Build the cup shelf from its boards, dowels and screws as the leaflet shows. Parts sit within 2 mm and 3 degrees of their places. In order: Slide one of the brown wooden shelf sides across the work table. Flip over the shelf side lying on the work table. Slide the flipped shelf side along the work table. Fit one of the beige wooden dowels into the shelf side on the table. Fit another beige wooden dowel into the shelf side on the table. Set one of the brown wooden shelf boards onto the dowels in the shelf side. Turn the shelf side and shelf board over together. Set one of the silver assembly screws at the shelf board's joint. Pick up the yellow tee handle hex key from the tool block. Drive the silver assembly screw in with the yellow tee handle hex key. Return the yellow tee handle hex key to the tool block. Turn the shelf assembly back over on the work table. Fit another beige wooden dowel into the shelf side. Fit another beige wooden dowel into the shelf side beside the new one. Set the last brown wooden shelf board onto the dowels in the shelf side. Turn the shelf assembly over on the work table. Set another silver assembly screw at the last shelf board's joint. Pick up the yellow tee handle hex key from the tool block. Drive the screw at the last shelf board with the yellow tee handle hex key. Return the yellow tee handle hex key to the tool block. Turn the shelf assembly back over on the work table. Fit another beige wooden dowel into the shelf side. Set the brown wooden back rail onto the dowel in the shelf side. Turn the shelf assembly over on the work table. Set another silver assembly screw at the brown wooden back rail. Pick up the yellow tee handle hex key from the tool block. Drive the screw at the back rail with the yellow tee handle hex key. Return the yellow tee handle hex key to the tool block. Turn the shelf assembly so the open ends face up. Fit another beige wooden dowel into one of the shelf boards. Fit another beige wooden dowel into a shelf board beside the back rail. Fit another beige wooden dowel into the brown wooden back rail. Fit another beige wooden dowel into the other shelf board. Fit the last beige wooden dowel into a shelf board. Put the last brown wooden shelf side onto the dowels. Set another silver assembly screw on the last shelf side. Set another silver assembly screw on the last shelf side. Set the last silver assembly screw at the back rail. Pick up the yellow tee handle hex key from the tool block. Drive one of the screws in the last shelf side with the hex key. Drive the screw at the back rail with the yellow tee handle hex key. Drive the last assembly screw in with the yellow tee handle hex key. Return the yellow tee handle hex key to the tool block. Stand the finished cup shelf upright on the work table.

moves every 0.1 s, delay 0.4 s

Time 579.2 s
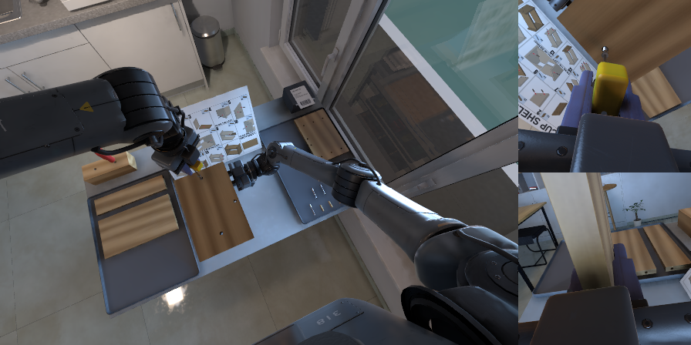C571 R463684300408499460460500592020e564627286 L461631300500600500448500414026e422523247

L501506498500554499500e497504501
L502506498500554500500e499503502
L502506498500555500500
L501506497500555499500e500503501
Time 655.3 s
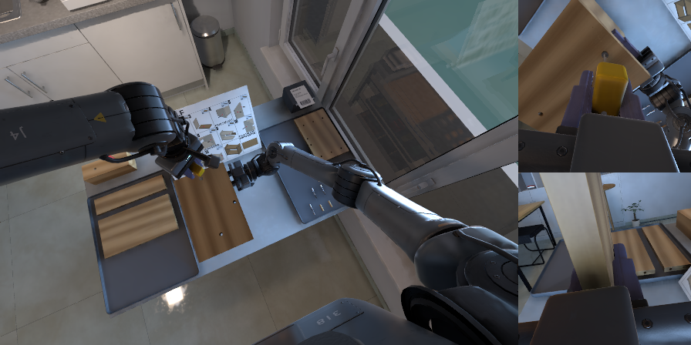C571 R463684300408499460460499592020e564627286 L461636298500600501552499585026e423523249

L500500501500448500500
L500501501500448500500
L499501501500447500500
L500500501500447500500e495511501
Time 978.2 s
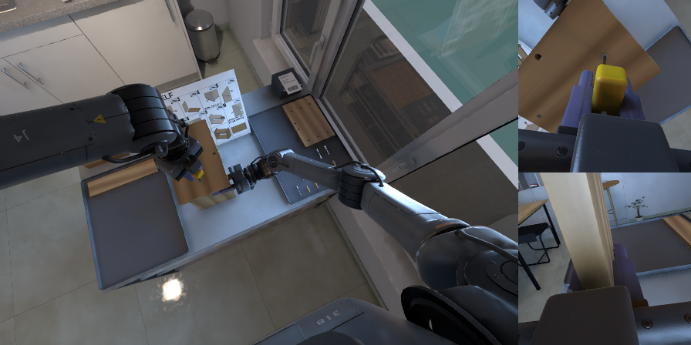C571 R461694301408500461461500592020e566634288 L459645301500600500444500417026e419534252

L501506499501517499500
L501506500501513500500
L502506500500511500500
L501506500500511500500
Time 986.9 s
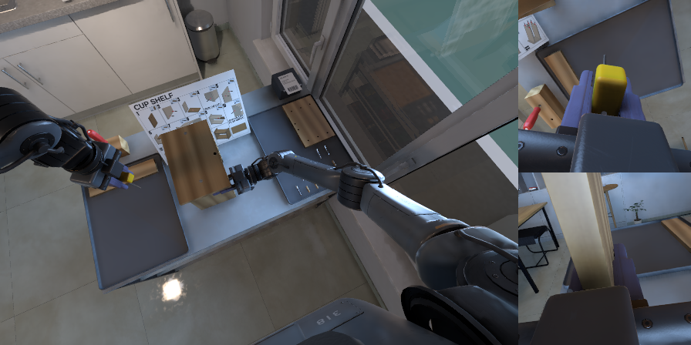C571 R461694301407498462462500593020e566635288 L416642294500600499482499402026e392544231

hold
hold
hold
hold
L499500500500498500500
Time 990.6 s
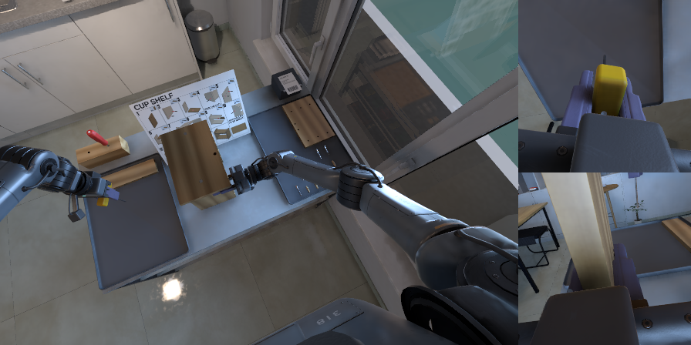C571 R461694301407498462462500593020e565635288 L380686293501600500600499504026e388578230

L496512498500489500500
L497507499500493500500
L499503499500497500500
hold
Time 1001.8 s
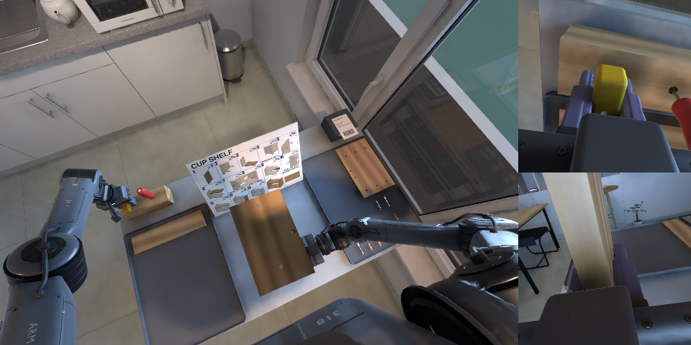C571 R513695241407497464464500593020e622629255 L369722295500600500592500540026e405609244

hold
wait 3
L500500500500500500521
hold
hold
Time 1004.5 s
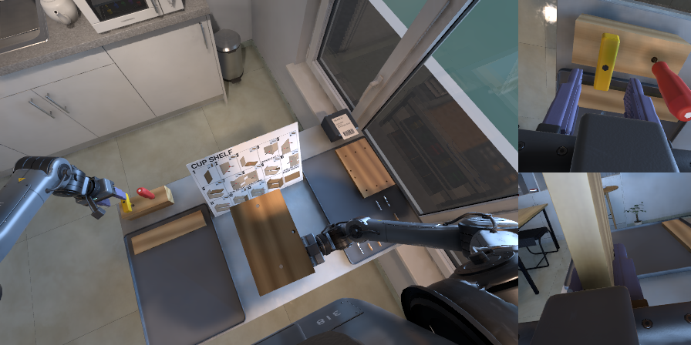C571 R513695241407497464464500593020e622629255 L369700295500600500592500540047e385590235

hold
R498501500
R498501501 B499499500
R496501502 B497499500
R495501503 B496498500
R495501504 B495498500
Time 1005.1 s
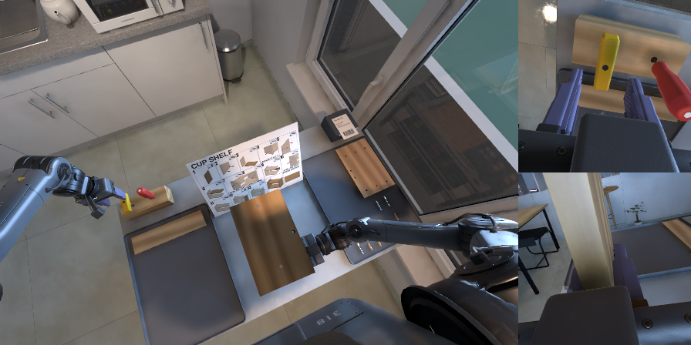C571 R513695241407497464464500593020e622629255 L369700295500600500592500540047e386590235

R494501504 B494497500
R492501505 B493496500
R492501506 B492496500
R491501507 B491496499
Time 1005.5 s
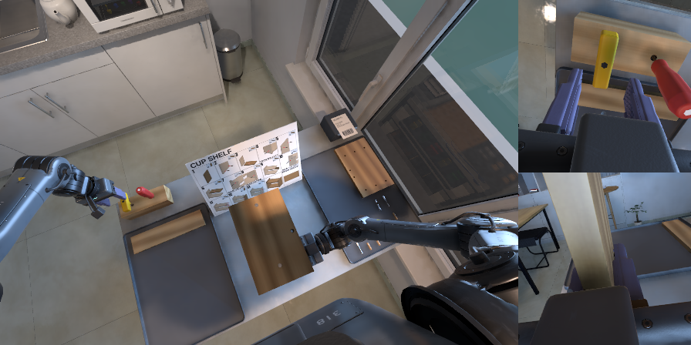C571 R512695241407497464464500593020e621629255 L369700295501600500592500540047e386590235

R490501507 B490495499
R489501508 B489495500
R489501509 B488494500
R488501509 B487494500
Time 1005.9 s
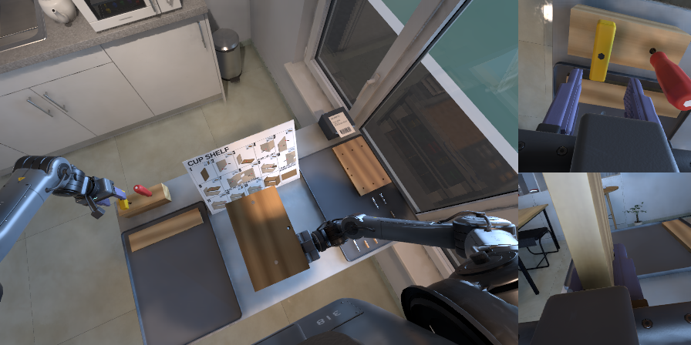C571 R508696238407497464464500593020e618631250 L368700289501600500592500540047e384591230

R488501509 B487494500
R488501510 B487494499
R487501510 B486493499
R487501510 B485493500
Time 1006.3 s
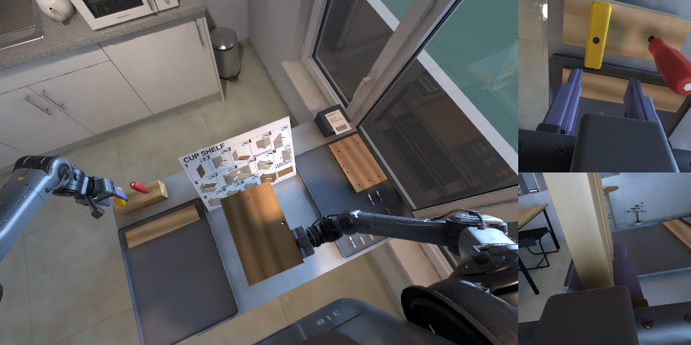C571 R510693246407497463463500593020e621630256 L373698292500600500591500541047e390588232

R487501511 B485493500
R487501510 B486493499
R487501510 B486493499
R488501511 B485493500
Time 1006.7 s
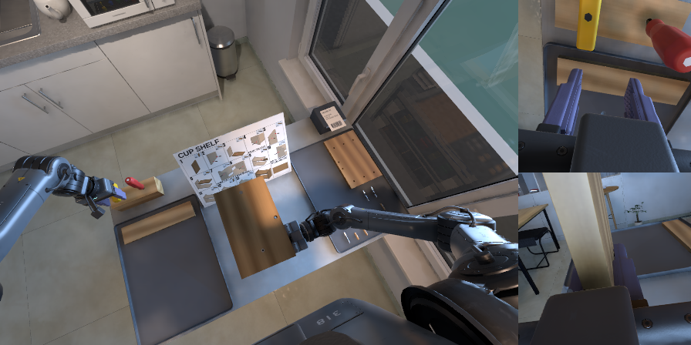C571 R506691251407497463463500593020e618630259 L374696293500600500591500540047e391586234

R487501511 B485493500
R488501510 B486493500
R488501510 B486493499
R489501510 B486493499
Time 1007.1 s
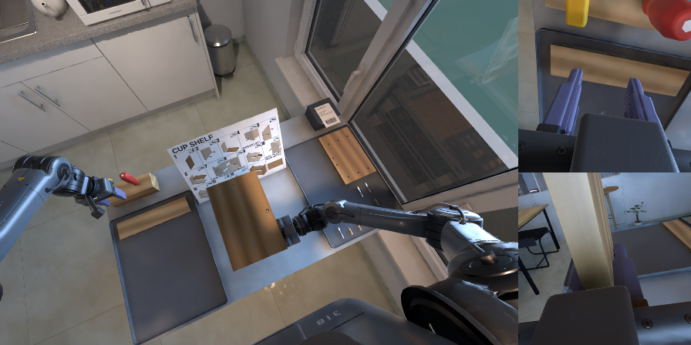C571 R499691255407497463463500593020e613633260 L373696292500600500591500540047e390587233

R490501509 B487493500
R490501509501500498500 B488494500
R491500508 B488495500
R491500508 B489495499
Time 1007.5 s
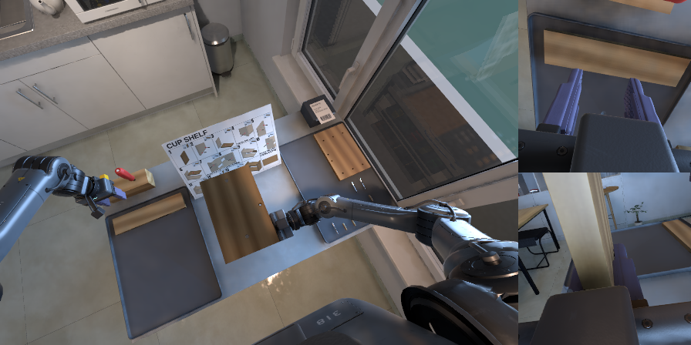C571 R495693258407497462462500593020e610637262 L374698290500600500591500541047e392588230

R492500507 B490495499
R493500506 B491495500
R494500506 B492496500
R495500505 B493497500
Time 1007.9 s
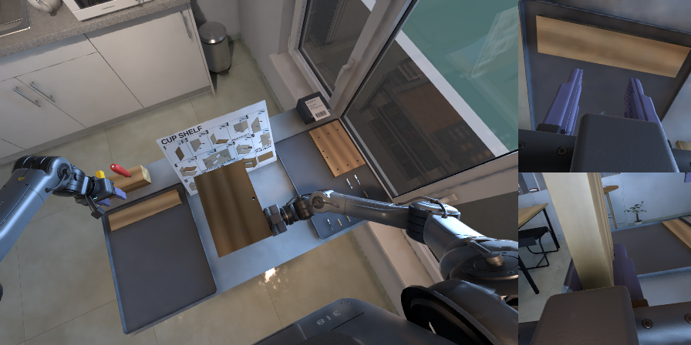C571 R487692262407497463463500593020e603636264 L371696291500600500591500540047e388587232

R495500504 B494497500
R496500503 B495497500
R497500503 B496498500
B497499500
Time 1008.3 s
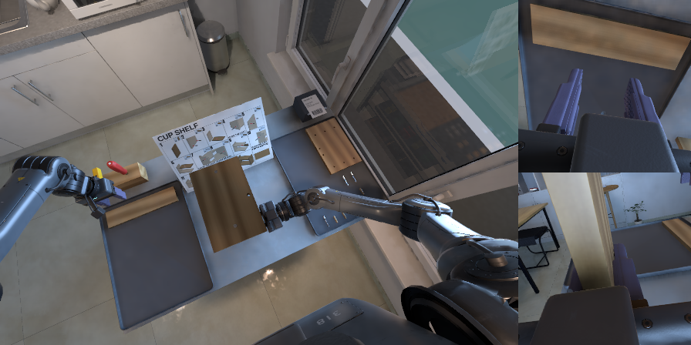C571 R484693266407497463463500593020e599638266 L371697292500600500591500541047e388588232

R499500501
hold
hold
R500500500500500500500
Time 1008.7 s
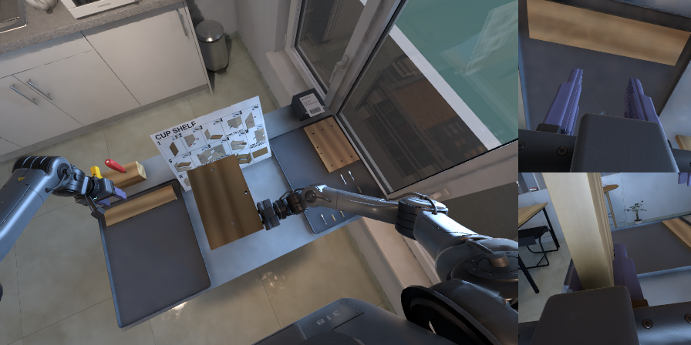C570 R483691269407498462462500593020e598636269 L372695292500600500591500541047e389586232

hold
hold
hold
hold
hold
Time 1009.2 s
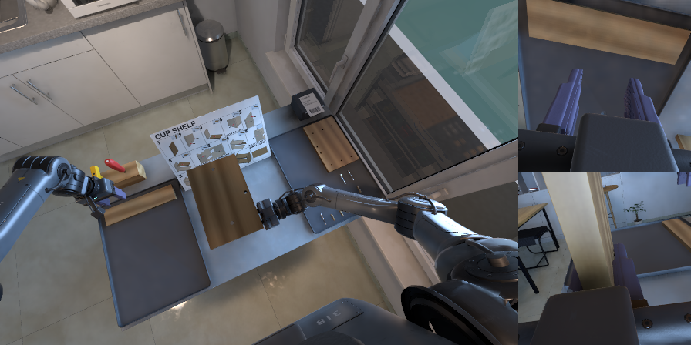C570 R482691269407497462462500593020e598636269 L372695292500600500591500541047e389586232

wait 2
L502500501502501499500
L505501501504503498500
L509501502507506497500
L514500504510508496500
L516500504512509495500
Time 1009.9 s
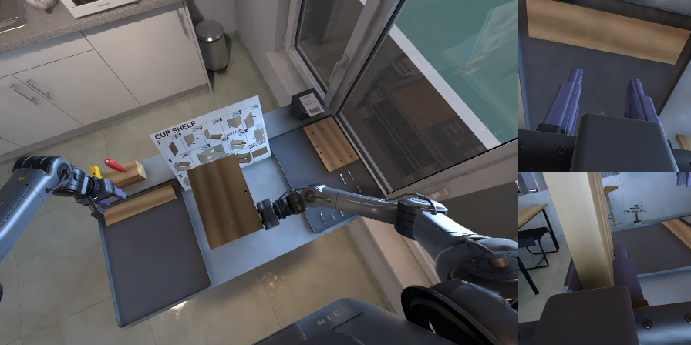C570 R482691269407497463463500593020e598637269 L372695292501600500591499541047e389586232

L516501504512509495500
L516500503513509495500
L517500504514510494500
L517500503513510494500
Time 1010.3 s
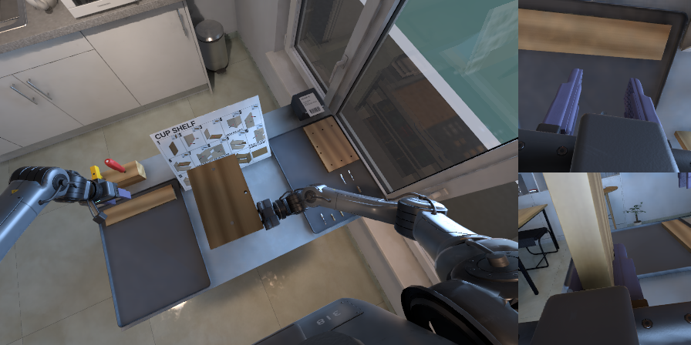C570 R482691269407497463463500593020e598637269 L377696293506599512594490531047e385585226

L518499504513510495500
L517499504513510495500
L516499503514510494500
L517498503513510494500
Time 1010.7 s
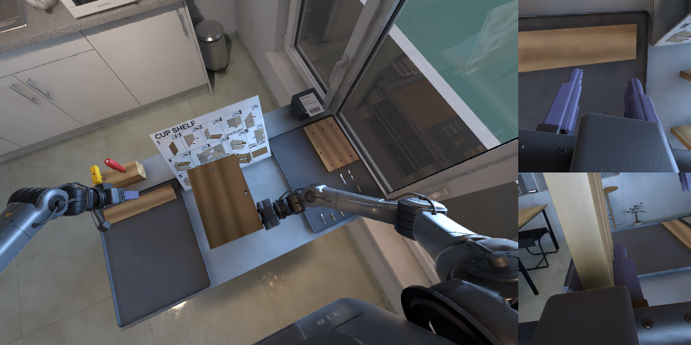C570 R482691269407497463463500593020e598637269 L384696295517594530597478514047e380586215

L516498502512510495500
L517498504513510495500
L517500503513510494500e501507495
L517499503513510494500
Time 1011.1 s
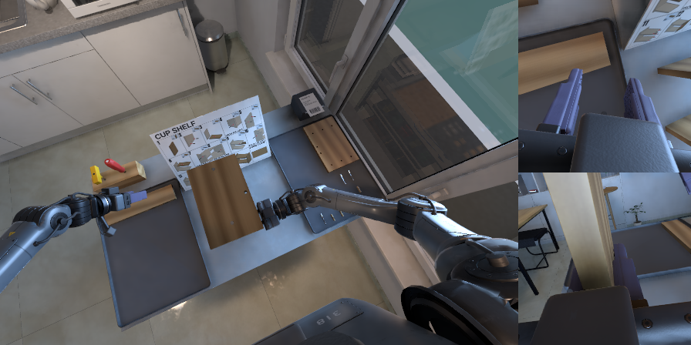C570 R482691269407496463463500593020e598637269 L392695297530585544595470493047e378589207

L517498503513510495500
L518499502514509495500
L519499502514510494500
L520498501513510494500
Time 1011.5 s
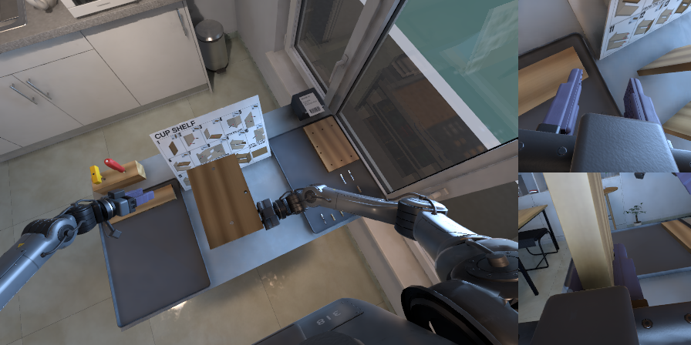C572 R484692268407496464464500593020e600638267 L402696298545572553589465471047e379593205

L520497502513510495500
L520498501512509495500
L519499501512509495500
L518499499512510495500
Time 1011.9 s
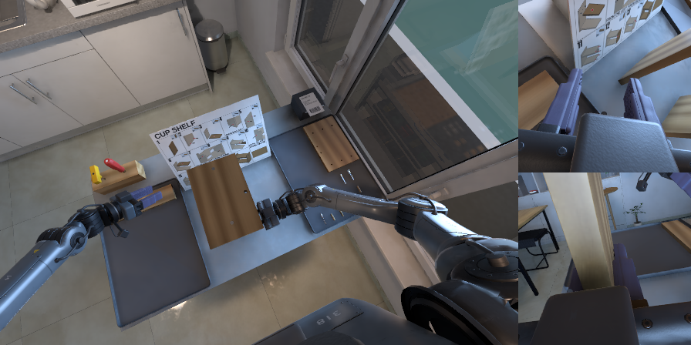C572 R484691268407496464464500593020e600638267 L410695299559556558580466451047e381598204

L519498500513510494500
L519497500513510494500
L520498499513510495500
L520498500513510495500
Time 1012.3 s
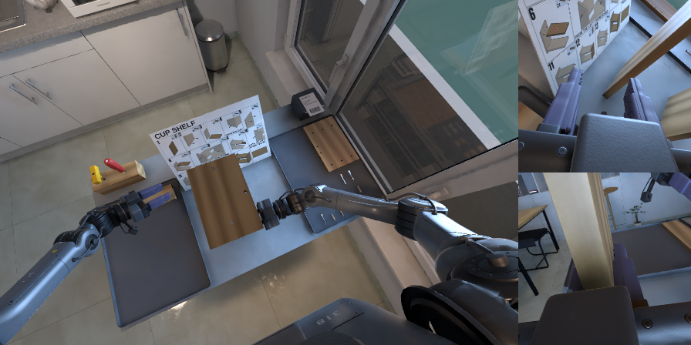C572 R484692268407496464464500593020e600638267 L419694300571540558569472434047e385605206

L520498500513510494500
L519498499512509494500
L517498498512508495500
L518498499511508496500e527515516
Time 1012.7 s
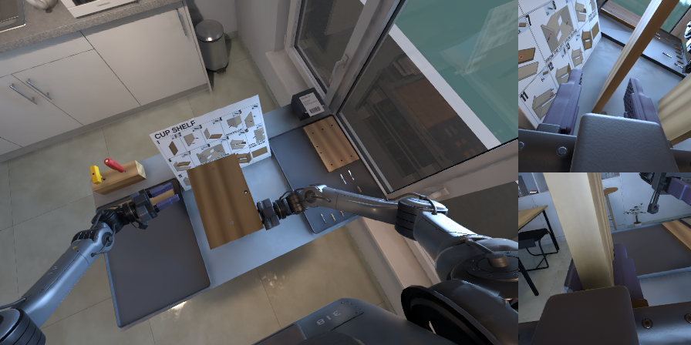C572 R484691268407496464464500593020e600638267 L428693299583522552556481419047e391613210

L520498502509507496500
L522498506506505497500
L524500507503503499500
L524500509
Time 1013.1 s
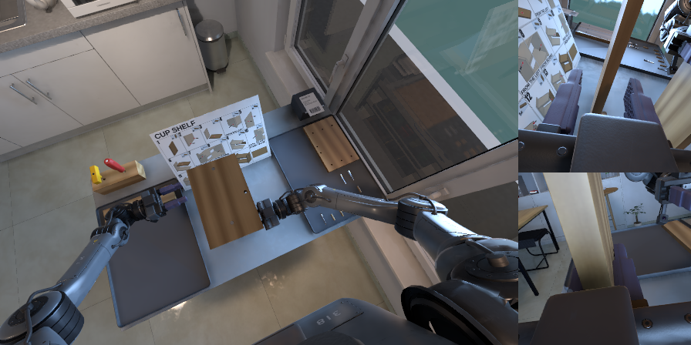C572 R484692268407496464464500593020e600638267 L436692299590506542542494410047e401622216

L523500509501500500500
L523501509
L522501508
L521500508
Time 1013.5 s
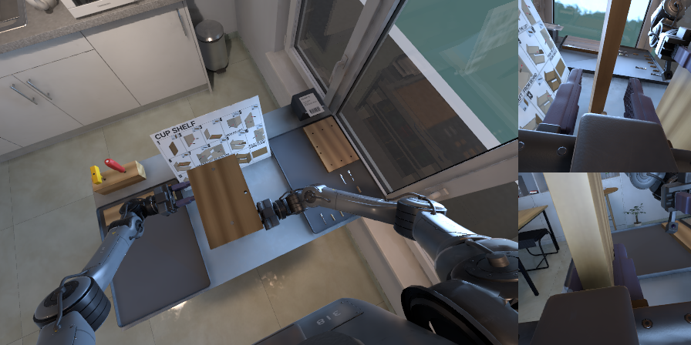C570 R482691269407496463463500593020e598637269 L444691302593500537537499407047e409625222

L520500508
L516500507
L510500505
hold
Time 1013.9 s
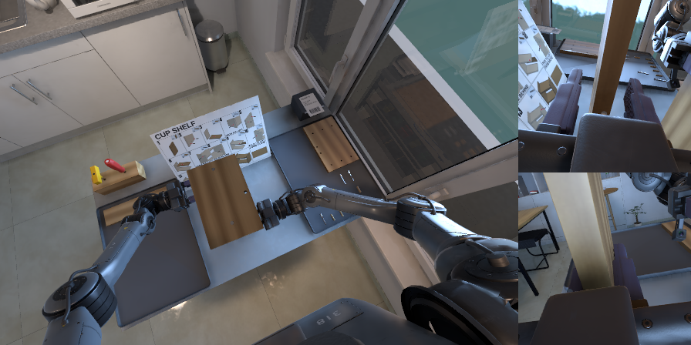C570 R482691269407496463463500593020e598637269 L454691305593500537537500407047e412626224

hold
hold
hold
hold
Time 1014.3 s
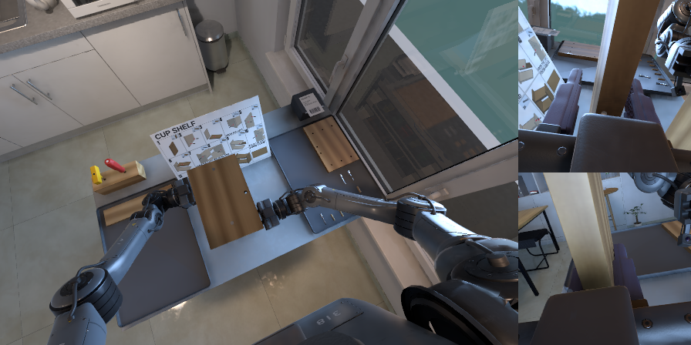C570 R482691269407496463463500593020e598637269 L461691308593500537537500407047e414626226

hold
hold
hold
hold
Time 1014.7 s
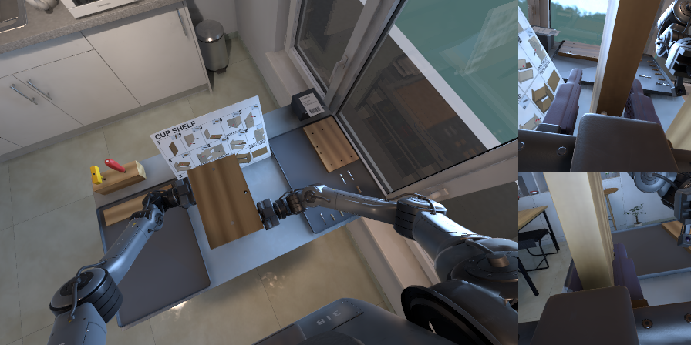C570 R482691269407496463463500593020e598637269 L461691308593500537537500407047e414626226

hold
hold
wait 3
L500500500500500500460
L500499501499500500460
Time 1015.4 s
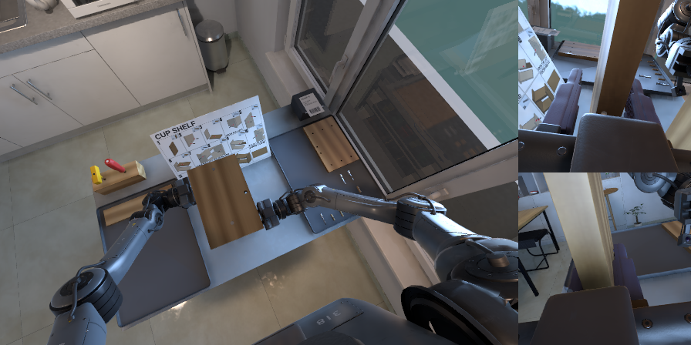C570 R482691269407496463463500593020e598637269 L461691308593500537537500407047e414626226

L500499501499500500460
hold
L499500500500500500466
hold
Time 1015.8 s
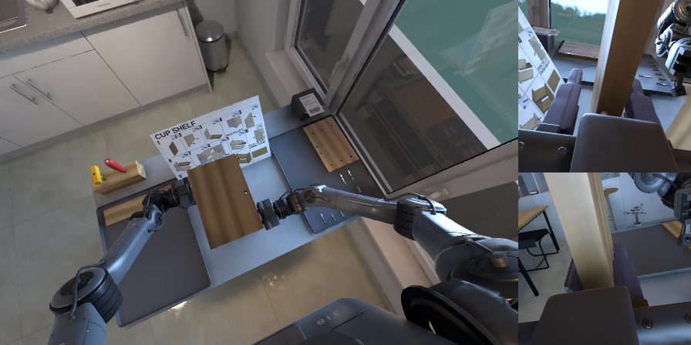C570 R482691269407496463463500593020e598637269 L461691308593500537537500407047e414626226

L499500500
hold
hold
hold
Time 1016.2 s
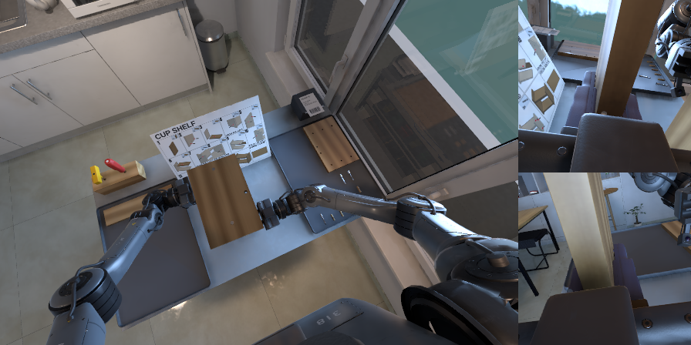C570 R482691269407496463463500593020e598637269 L461691308593500537537499407021e414626226

hold
R499498500 L499498500
R499496500 L499496500
R499491500 L500491501
R499488501 L500487502
R499488502 L500486502
R498488501 L500487502
R499490500 L500489501
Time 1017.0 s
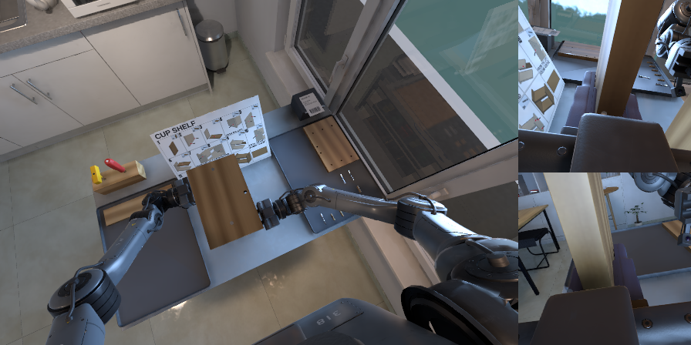C570 R482690269407497462462500593020e598636269 L460691308593499538538499407021e413626225

R499493500 L501493501
R499497501 L500496502
L500498502
hold
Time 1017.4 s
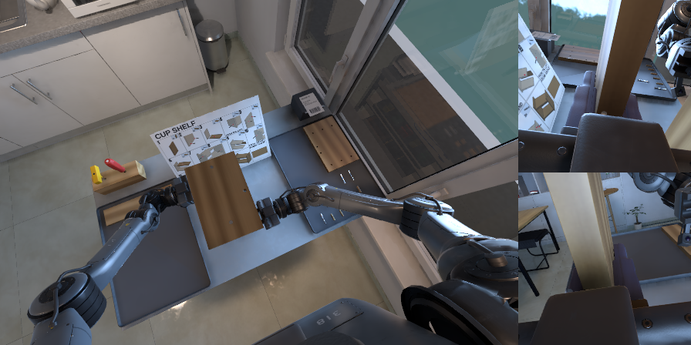C570 R482685269407496463463500593020e601635268 L460686308593500537537500407021e408622224

hold
R500500500503499500500 L501495500502500501500
R500500499506499502500 L502490499505500503500
R500501498509499504500 L502485498508500504500
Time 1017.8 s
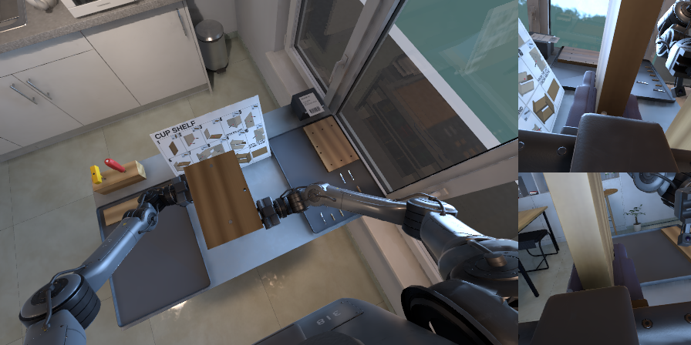C570 R482684269407496463463499593020e602635268 L461684308593500537537500407021e406621223

R500502498512499505500 L503480497512500505500
R501502498515499505500 L504477496514500506500
R501503499516499506500 L505476495516500507500e482480499
R501506499517499506500 L505479493516500507500
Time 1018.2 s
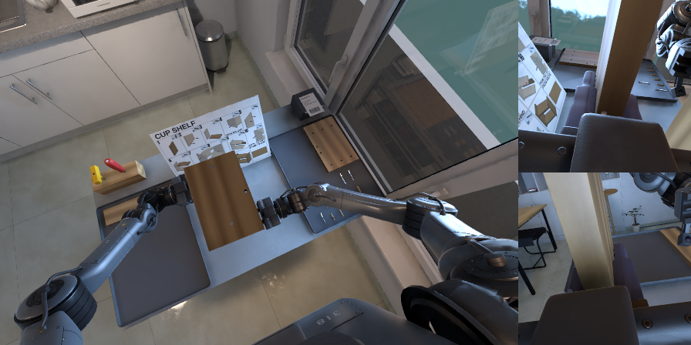C570 R483684269407496463463495593020e602635269 L461682308593500537537505407021e404620222

R500509500517499506500 L505481491516500507500
R500511500516499506500 L505485491515500507500
R499513501516499506500 L505489491515500507500
R499515503516499506500 L506491490515500507500
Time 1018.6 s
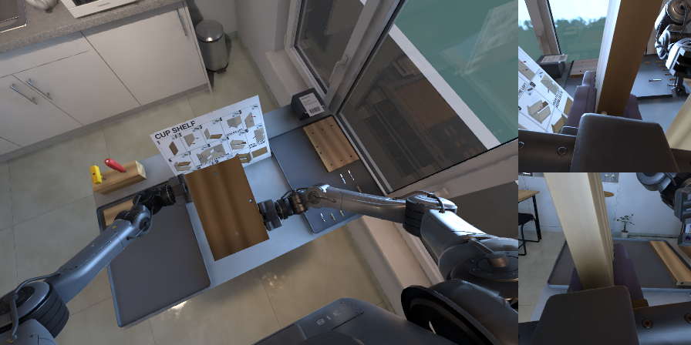C570 R484686268408495462465471589020e602634270 L463673306593501537535529411021e396612221

R500516504517499506500 L506493488516500507500
R499518504517499506500 L506496487516500507500
R499520505517499506500 L506500487516500507500e498495501
R498522505516500506500 L506503487515501507500
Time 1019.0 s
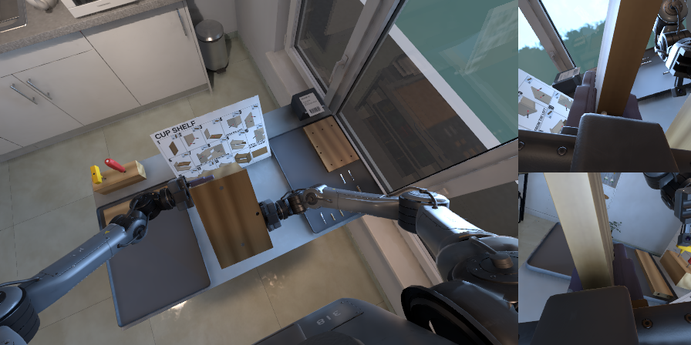C570 R484691268408494460470445578020e598634273 L465667301593503538531554422021e390605220

R498522506515500505500 L506505488515501507500
R498522507516499505500 L507506487515501507500
R499520507517499506500 L508506485516500507500e499504495
R498515507517500506500 L508503484516501507500
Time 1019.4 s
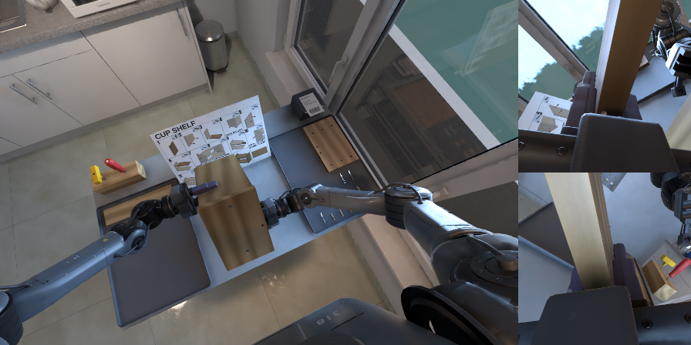C570 R484700270409494458477424561020e590635276 L468666295592503539524576439021e388602219

R498510507517500506500 L507499484516501507500e495501490
R498505508516499506500 L508496485515500508500e493500486
R498503508516499506500 L508495485515500507500
R497501508516500506500 L508495484516501507500e495498491
